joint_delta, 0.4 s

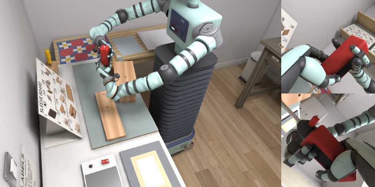R joints 61 36 -53 74 -42 55 -9, 551 33 1177, 59 81 -2, -81 59 0, 48, tips 12 16 104, 18 87 105, 4 65 105. L joints 68 30 -86 45 2 82 123, 534 15 1127, -58 -80 19, -82 56 -12, 35, tips 16 -18 104, 18 -67 108, 6 -65 104. Torso joints 370. Base. Camera 803 979 1867, -33 -63 -70, -91 42 5

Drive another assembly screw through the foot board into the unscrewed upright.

R500500500501500500500494t500503500i500501500m500492500 L500501500502501499500485t505457477i499522496m498525490 B500500500
